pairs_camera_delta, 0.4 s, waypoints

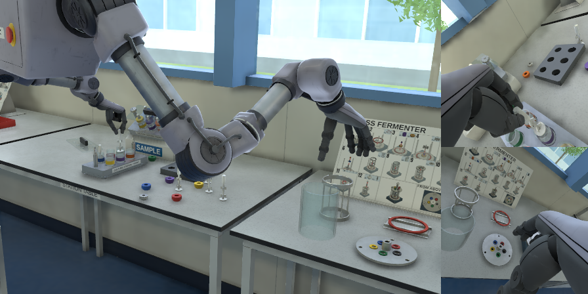R 290 15 1164, -3 96 27, 84 -12 53, 96, tips 15 -12 123, 26 105 124, 5 106 125, -16 106 122, -40 102 103. L -403 -65 1888, 11 95 31, -86 25 -45, 1, tips 15 -36 124, 21 -57 126, 5 -48 123, -12 -43 56, -28 -40 51. Base. Camera 1425, 3 -96 -27

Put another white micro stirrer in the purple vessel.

R: thumb thumb_x=+0 thumb_y=+0 thumb_z=+0 index index_x=+0 index_y=+0 index_z=+0 middle middle_x=+0 middle_y=+0 middle_z=+0 ring ring_x=+0 ring_y=+0 ring_z=+0 little little_x=+0 little_y=+0 little_z=+0 | L: position x=-1 y=+27 z=+9 rotation rx=+0.5 ry=+0.0 rz=+0.0 grip=-1 thumb thumb_x=+3 thumb_y=-10 thumb_z=-3 index index_x=-1 index_y=+12 index_z=-5 middle middle_x=+0 middle_y=-1 middle_z=+0 ring ring_x=+0 ring_y=+0 ring_z=+0 little little_x=+0 little_y=+0 little_z=+0 | base forward=+0 left=+0 turn_left=+0.0
